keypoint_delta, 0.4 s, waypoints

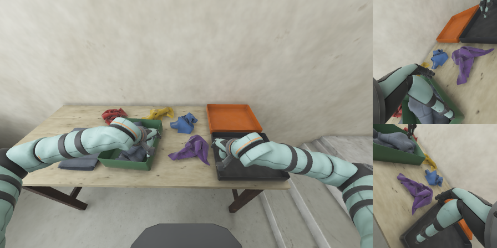R 130 447 272, 0 100 0, -26 0 97, 81, tips 13 -10 103, 18 89 104, 3 90 105. L -134 427 307, 0 100 0, -26 0 -97, 81, tips 13 10 103, 18 -89 104, 3 -90 105. Base. Head 0 40. Camera 1428, 0 70 71, 100 0 0

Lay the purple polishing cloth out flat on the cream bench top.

R500500500t500500500i500500500m500500500 L514510494501501501501501501 B500500500
